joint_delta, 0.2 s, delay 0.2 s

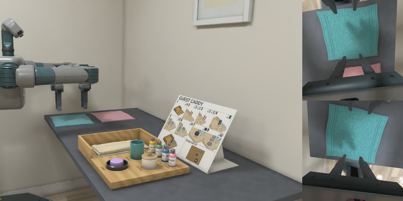R joints 90 -8 -89 117 -90 91 -63, 328 144 895, 0 -1 -100, 13 -99 1, 52. L joints 87 40 -85 122 89 -94 -91, 502 168 896, 0 0 -100, -13 99 0, 51. Torso joints 636. Base. Camera 238 -1875 1324, 34 92 -18, 94 -34 3

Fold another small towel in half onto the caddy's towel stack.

R498494495497493499502500 L497504498501497501497500 B500500500
